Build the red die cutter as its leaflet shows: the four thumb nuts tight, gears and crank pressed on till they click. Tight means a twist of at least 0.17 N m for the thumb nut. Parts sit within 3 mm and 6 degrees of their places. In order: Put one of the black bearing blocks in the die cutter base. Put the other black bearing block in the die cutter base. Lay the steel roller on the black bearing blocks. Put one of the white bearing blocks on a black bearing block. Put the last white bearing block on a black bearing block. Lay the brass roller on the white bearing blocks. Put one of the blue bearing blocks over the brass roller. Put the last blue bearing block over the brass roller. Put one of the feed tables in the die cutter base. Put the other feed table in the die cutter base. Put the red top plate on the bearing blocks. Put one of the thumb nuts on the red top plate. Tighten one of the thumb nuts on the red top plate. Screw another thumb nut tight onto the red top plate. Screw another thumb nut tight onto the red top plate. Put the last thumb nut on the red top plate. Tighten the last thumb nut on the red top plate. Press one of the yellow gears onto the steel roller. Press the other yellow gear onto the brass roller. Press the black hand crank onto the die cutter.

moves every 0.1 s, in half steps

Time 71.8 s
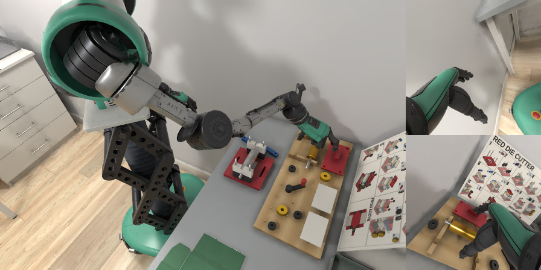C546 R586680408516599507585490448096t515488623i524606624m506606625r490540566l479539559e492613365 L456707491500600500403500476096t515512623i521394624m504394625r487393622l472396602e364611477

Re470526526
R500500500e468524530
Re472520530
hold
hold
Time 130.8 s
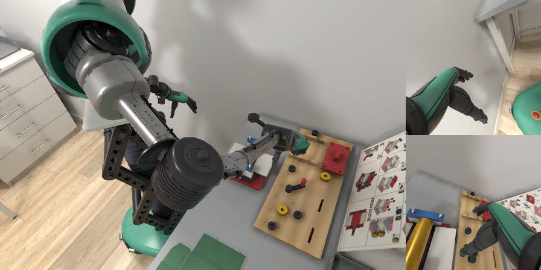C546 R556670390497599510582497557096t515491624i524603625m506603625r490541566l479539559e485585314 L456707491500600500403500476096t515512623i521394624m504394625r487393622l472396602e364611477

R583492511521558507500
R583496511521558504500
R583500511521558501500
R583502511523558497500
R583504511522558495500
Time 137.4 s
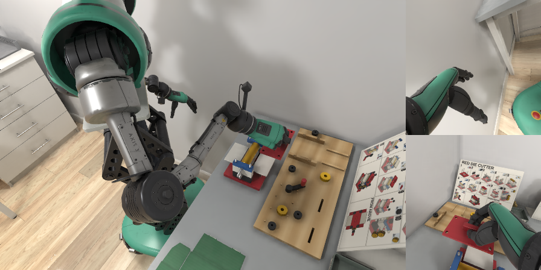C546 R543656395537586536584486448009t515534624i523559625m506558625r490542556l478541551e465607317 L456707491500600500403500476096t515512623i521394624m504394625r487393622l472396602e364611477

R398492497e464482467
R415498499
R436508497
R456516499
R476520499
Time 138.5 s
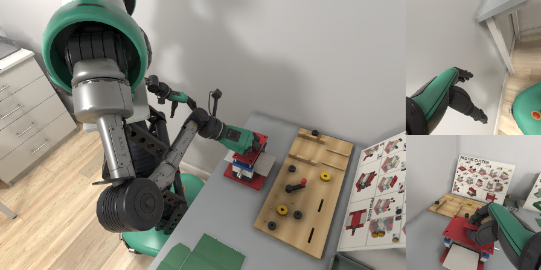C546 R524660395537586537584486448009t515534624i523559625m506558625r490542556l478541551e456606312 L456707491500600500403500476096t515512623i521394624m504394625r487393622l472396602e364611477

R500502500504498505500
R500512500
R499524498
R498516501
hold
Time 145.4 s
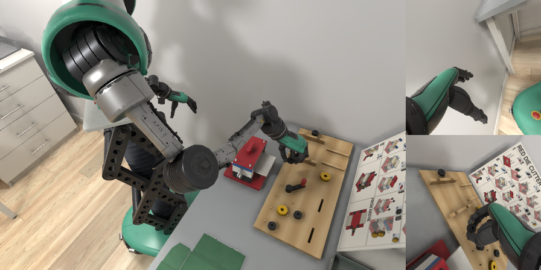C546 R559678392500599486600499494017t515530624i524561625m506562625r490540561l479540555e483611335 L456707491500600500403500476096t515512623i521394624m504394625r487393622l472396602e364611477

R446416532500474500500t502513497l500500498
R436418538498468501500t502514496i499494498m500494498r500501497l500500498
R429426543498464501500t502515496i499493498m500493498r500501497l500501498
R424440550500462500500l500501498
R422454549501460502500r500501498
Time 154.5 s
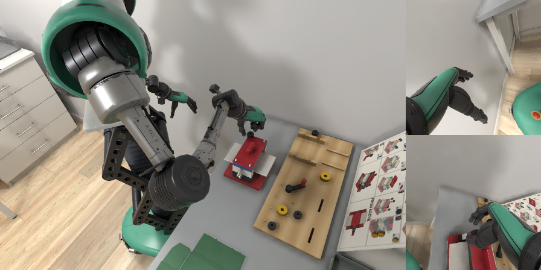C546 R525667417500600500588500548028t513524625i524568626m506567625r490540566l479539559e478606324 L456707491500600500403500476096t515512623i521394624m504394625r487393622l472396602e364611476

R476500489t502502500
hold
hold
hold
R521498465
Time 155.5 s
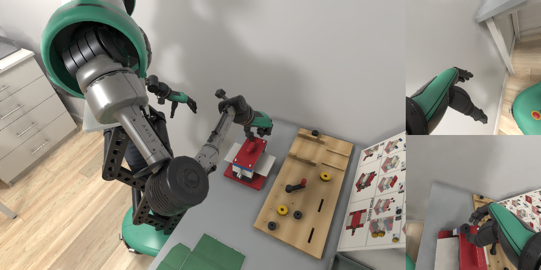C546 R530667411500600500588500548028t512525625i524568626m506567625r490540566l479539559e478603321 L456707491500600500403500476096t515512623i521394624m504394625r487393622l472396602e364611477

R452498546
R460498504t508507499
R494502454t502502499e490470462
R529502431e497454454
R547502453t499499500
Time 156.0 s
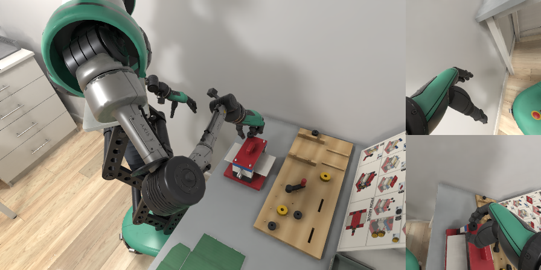C546 R526667410500600501588499548028t516526624i524570626m507570626r490540566l479539559e476601318 L456707491500600500403500476096t515512623i521394624m504394625r487393622l472396602e364611477

R542500498
R504498548
R468498569
R452498546t504502500
R461500503t507507500
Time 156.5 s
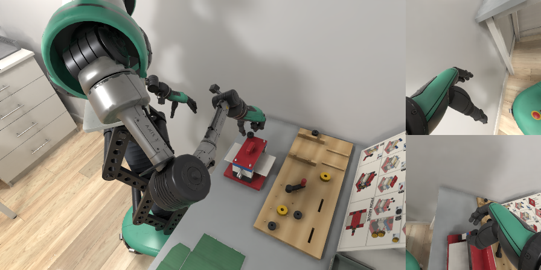C546 R525667417500600500588500548029t514524624i524568626m506567625r490540566l479539559e478606324 L456707491500600500403500476096t515512623i521394624m504394625r487393622l472396602e364611476

R496502452t502502500
R531502430t500501500
R547502453t499500500
R540502499
R503498549e519524536
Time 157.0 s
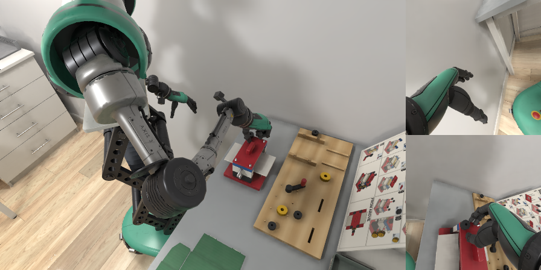C546 R531667408500600501588500548026t515526624i524568626m506568625r490540566l479539559e477601319 L456707491500600500403500476096t515512623i521394624m504394625r487393622l472396602e364611477

R468498569e512534544
R452496546
R460498504t507507500
R497500454t502502500
R532500431
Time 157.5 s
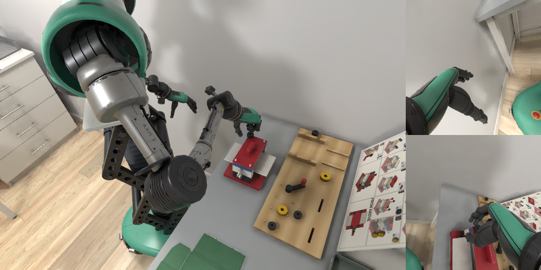C546 R523667414500600501588500548027t515526625i524568626m507570626r490540566l479539559e476604320 L456707491500600500403500476096t515512623i521394624m504394625r487393622l472396602e364611477

R548500454
R540500499
R504498548
R469498568
R452498546
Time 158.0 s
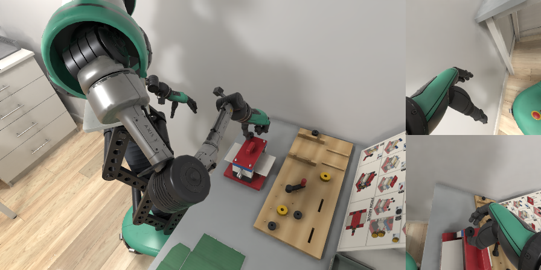C546 R528667415499600500588500548033t509520625i524568626m506567625r490540566l479539559e478605323 L456707491500600500403500476096t515512623i521394624m504394625r487393622l472396602e364611477

R461498503t507507499e493498491
R496502452t502502500
R532502431t500501500
R547504453t499500500
R539502497
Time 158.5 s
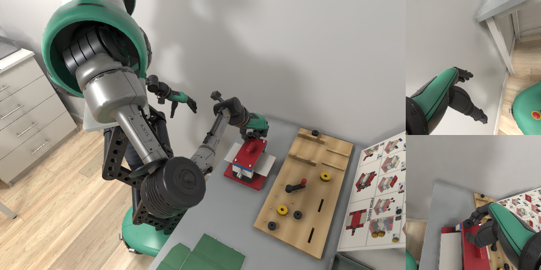C546 R529667407500600500588500548027t515526624i524569626m506568625r490540566l479539559e477600317 L456707491500600500403500476096t515512623i521394624m504394625r487393622l472396602e364611477

R503498546
R469496570
R453496547t504501500
R458496508t512507500
R497500454t503503500
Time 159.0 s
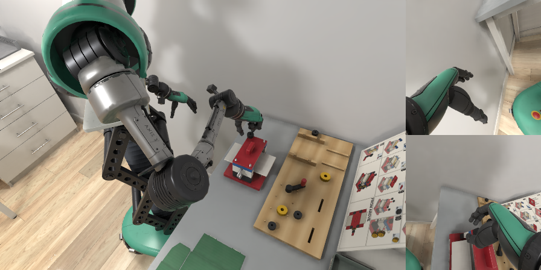C546 R523667416500600500588500548027t515526624i524568626m506567625r490540566l479539559e477606323 L456707491500600500403500476096t515512623i521394624m504394625r487393622l472396602e364611476

R532500431t500501500
R546502456t499500500e509470480
R538500500
R503498546
R467498567
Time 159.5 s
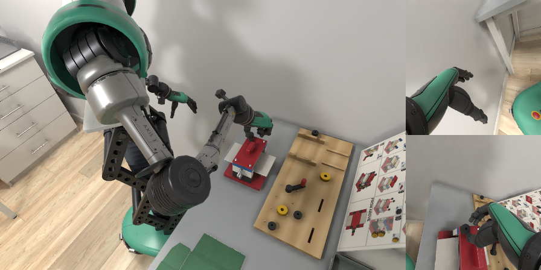C546 R530667411500600500588500548027t510525624i524568626m506567625r490540566l479539559e479603321 L456707491500600500403500476096t515512623i521394624m504394625r487393622l472396602e364611476

R449498545
R453498509t515505501
R496500457t507503500
R531500432t501501500
R547500453t499500500
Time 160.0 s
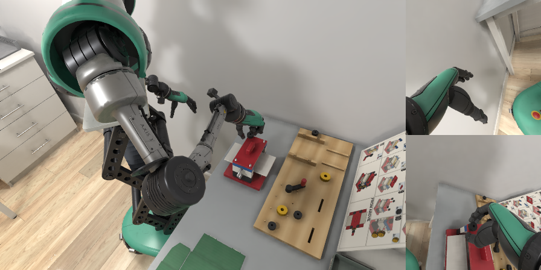C546 R526667410500600501588499548028t516526624i524570626m507569626r490540566l479539559e476601318 L456707492500600500403500476096t515512623i521394624m504394625r487393622l472396602e364611477

R542502495
R513500533
R485500542e510520528
R477498523
R483496501t507503500
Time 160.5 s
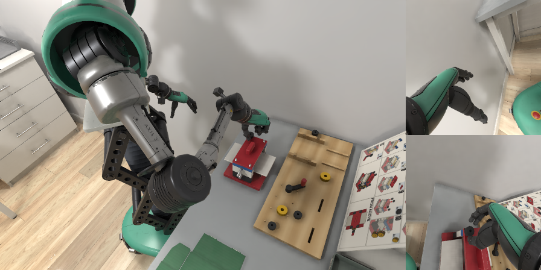C546 R529667412500600500588500548030t508522624i524568626m506567625r490540566l479539559e478603321 L456707491500600500403500476096t515512623i521394624m504394625r487393622l472396602e364611477

R491498495t510505500
Rt506504500
Rt502502500
R500500500t500501500
Rt499501500i500497500m500497500
Rt498501500i500494500m500495500
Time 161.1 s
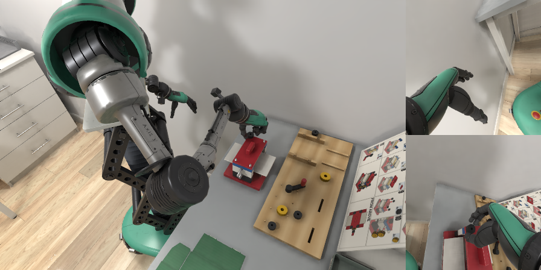C546 R527667412500600500588500548026t516526625i524567626m506567625r490540566l479539559e478603320 L456707491500600500403500476096t515512623i521394624m504394625r487393622l472396602e364611477

R500500500501500502500i500494500m500495500
R500500500500500500500i500494500m500495500
Ri500494500m500495500
Ri500494500m500495500
Rt500509498i499496498m500497498
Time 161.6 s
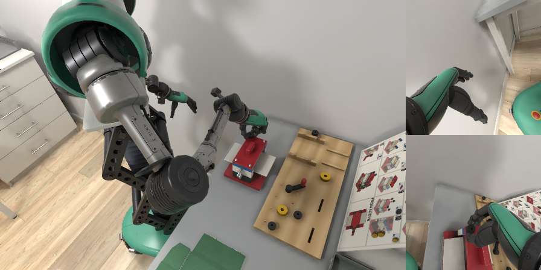C546 R528667412500600501588500548018t515525625i524558626m506560626r490540566l479539559e478603320 L456707491500600500403500476096t515512623i521394624m504394625r487393622l472396602e364611477

Rt502526492i498490495m499490495r500500498l500500498
Rt504539483i497483492m499484491r500500497
Rt505541480i496480491m499482490l501500497
R502498499500502500500t505541481i495479491m499481490r500500497
R503498500500514500500t504540481r500500497l501501498
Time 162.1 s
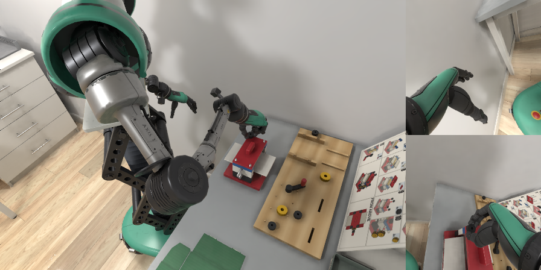C546 R527667412500600501589500546014t515529624i523559625m506559625r490540562l479539556e478603320 L456707491500600500403500476096t515512623i521394624m504394625r487393622l472396602e364611477

R502500499500528500500r500500497l500500498
R502500499500538500500r500500497l500500498
R502500499499544498500
R503500498497544500500t509540480r500501497l500501498
R502500496498540501500
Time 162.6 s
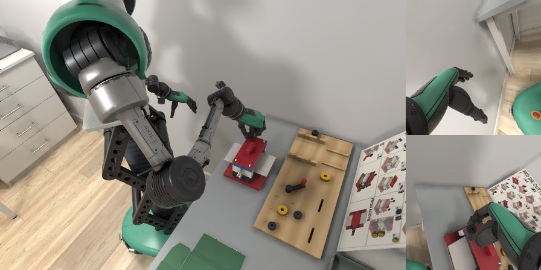C546 R527667412500600500599500512013t509530624i524556625m506560625r491541558l479540553e476610326 L456707491500600500403500476096t515512623i521394624m504394625r487393622l472396602e364611477

R502500496500526500500
Rt514540480i496482491m499479488r499501499l500501499
hold
Rt516540480r499501499l500501499
Rt512530488i495487494m502484492
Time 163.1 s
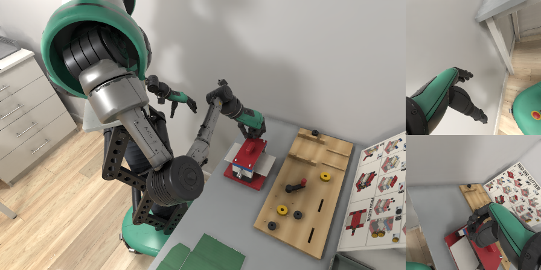C546 R527667412500600501600500504011t509531623i526556625m503559625r490542556l478542551e475612329 L456707491500600500403500476096t515512623i521394624m504394625r487393622l472396602e364611477

Rt504511497i498495498m501495498
R503498498t499500500i500499500m500501500r500500501l500499501
Rt499499500i500500499m499501500
Rt500499500i500501500m500502500
Rt500499500i500502500m500502500
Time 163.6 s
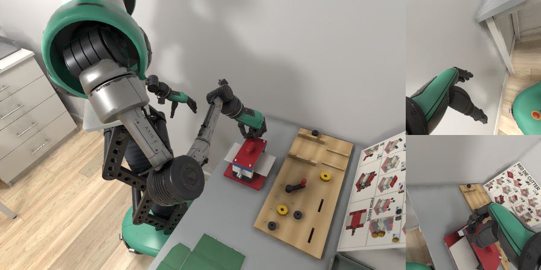C546 R527667412500600501600500504018t508527624i526558625m504561625r490542557l478541552e475612329 L456707491500600500403500476096t515512623i521394624m504394625r487393622l472396602e364611477

Rt501496500i500507500m500506500r500499501l501500501
Rt504492500i499514500m501510500r500500503l500500503
Rt505494500i498513500m502508500r500499504l500499503
Rt504498500i498507500l500500503
R500498500t503501500i499501500r500500502l501500503
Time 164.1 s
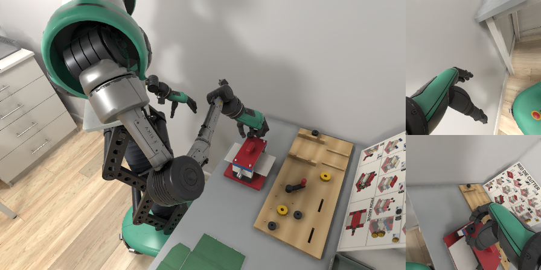C546 R528667412500600500600500504036t513520624i524572625m505571625r490541561l478540556e475612329 L456707491500600500403500476096t515512623i521394624m504394625r487393622l472396602e364611477

R500486500t502502500r500500502l501500502
R502472496m501500500r500500502l500500502e511488491
R508464478500498500500r500500502l500500501
R519462457r500500502l500500501
R532464431500498500500r500500502
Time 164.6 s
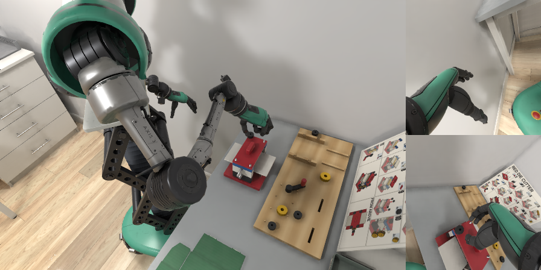C546 R530659405500600500600499505034t515522624i524572625m506571625r490541564l478540558e476607324 L456707491500600500403500476096t515512623i521394624m504394625r487393622l472396602e364611477

R542470408500496500500l501499501
R550484392500496500500r500499501
R552498385500496500500
R553514384501496502500
R553526384500496500500
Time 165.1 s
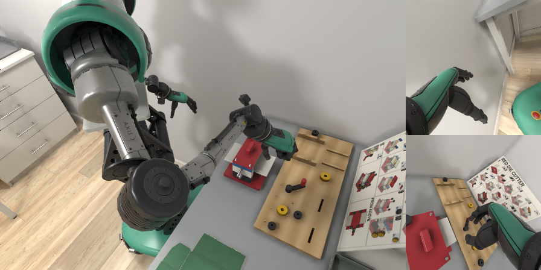C546 R543658375500600500600500509034t515522624i524572625m506571625r490540566l479539559e471587306 L456707491500600500403500476096t515512623i521394624m504394625r487393622l472396602e364611477

R553538389500496500500
R551550393500496500500
R545562406500496500500
R535568419
R525568442499498498500e506520511
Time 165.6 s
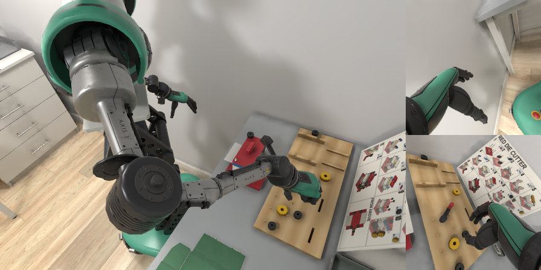C546 R555674349500600500599500512034t515522624i524572625m506571625r490540566l479539559e469583303 L456707491500600500403500476096t515512623i521394624m504394625r487393622l472396602e364611477

R516562462
R509546483
R501534494500500500500
R500518500
hold
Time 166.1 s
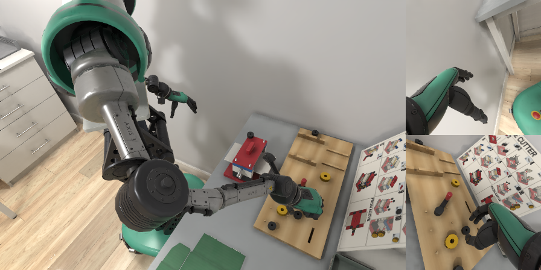C546 R556683345500600500599500513034t515522624i524572625m506571625r490540566l479539559e471588306 L456707491500600500403500476096t515512623i521394624m504394625r487393622l472396602e364611477

hold
hold
R498508501
R498516501
R498524501
R500526500
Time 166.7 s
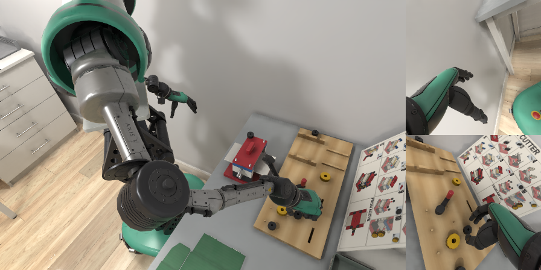C546 R556687345500600500599500513034t515522624i524572625m506571625r490540566l479539559e471590307 L456707491500600500403500476096t515512623i521394624m504394625r487393622l472396602e364611477

R500524500
R500518500
R500510500
hold
hold
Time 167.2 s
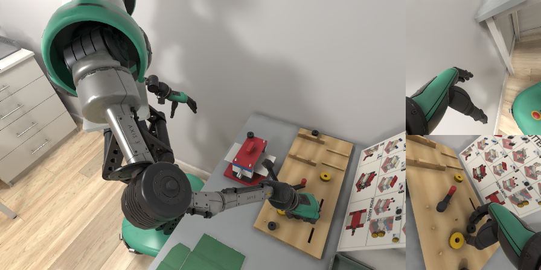C546 R556691345500600500599500513034t515522624i524572625m506571625r490540566l479539559e471593309 L456707491500600500403500476096t515512623i521394624m504394625r487393622l472396602e364611477

hold
Rt500504500i500496500m500495500
hold
Ri500496500m500495500
Rt500503500i500496500m500495500
Ri500496500m500495500
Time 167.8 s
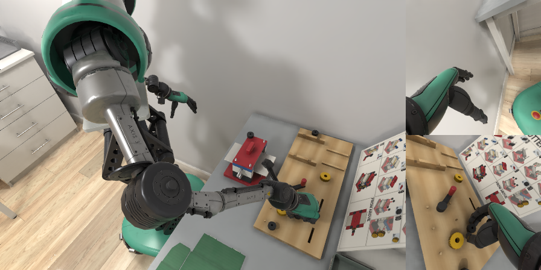C546 R556691345500600500599500513023t515527624i524566625m506564625r490540566l479539559e471593309 L456707491500600500403500476096t515512623i521394624m504394625r487393622l472396602e364611477

Rt500503500i500496500m500495500
Rt500503500i500496500m500495500
R500496500t500499500i500496500m500501500
R500484500i500495500
R497468502t500502500i499500500m500498499
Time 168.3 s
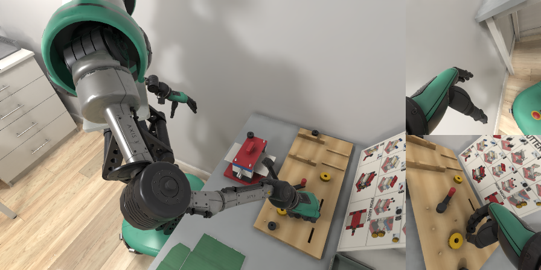C546 R556688346500600500599500513021t515525624i524560626m507563625r490540566l479539559e471592309 L456707491500600500403500476096t515512623i521394624m504394625r487393622l472396602e364611477

R486450511500506500500t501509498i499499499m500495498
R473438524500512500500t501514497i499497499m499492498r500500497l500500497
R455434540500520500500t501516496i499493498m499492497l501500497
R441436554498526501500t501514496r500500497
R431440565498530501500i499492497m500492497r500500497l501501498
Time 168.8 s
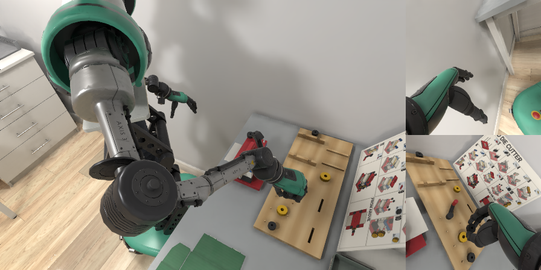C546 R545672356501600500600499496017t515529624i524561625m506560625r490540562l479539556e467584303 L456707491500600500403500476096t515512623i521394624m504394625r487393622l472396602e364611477

R425446570501532502500l500500498
R421454570501534502500r500500497l500500498
R421460570500534503500r500501497l500500498
R421468570498534501500e502558529
R421476568500534500500t500515496i499494498r500501498l500501498
